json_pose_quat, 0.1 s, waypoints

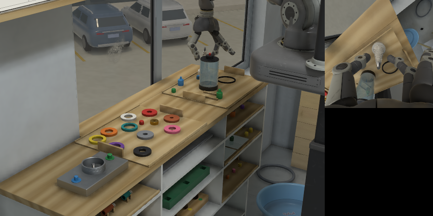R 644 -425 98, 0 0 -100, -60 -80 0, 47, tips 0 -36 176, 30 121 161, 0 34 178, -30 121 161. Base. Camera -487 1555 812, 52 -76 -39, -82 -57 1
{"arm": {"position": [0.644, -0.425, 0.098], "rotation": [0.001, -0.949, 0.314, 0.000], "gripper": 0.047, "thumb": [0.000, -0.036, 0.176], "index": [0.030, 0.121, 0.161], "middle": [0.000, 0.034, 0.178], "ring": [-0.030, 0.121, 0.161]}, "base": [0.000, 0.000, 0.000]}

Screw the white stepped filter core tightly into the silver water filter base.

{"arm": {"position": [0.645, -0.424, 0.084], "rotation": [0.000, -0.948, 0.318, 0.003], "gripper": 0.037, "thumb": [0.000, -0.030, 0.175], "index": [0.030, 0.124, 0.159], "middle": [0.000, 0.026, 0.177], "ring": [-0.030, 0.124, 0.159]}}
